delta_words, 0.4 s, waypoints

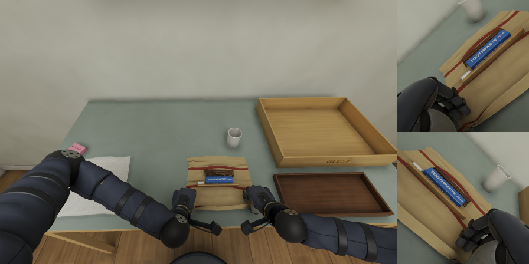R 188 652 217, -2 100 8, -20 -8 98, 20, tips 15 29 125, 21 64 125, 4 65 125, -13 65 121, -28 67 109. L -29 653 211, 1 100 9, -12 9 -99, 20, tips 15 -29 124, 21 -64 125, 4 -64 125, -12 -65 121, -27 -67 109. Base. Head 0 49. Camera 673, 0 75 66, 100 0 0

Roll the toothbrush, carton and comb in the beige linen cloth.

R near 27 tipnear 4 tipright 1 open 1t500499500i500501500m500500500r500500500l500500500 L right 2 up 1 near 27 tipnear 4 open 1t500500500i500500500m500500500r500501500l500500500 B500500500
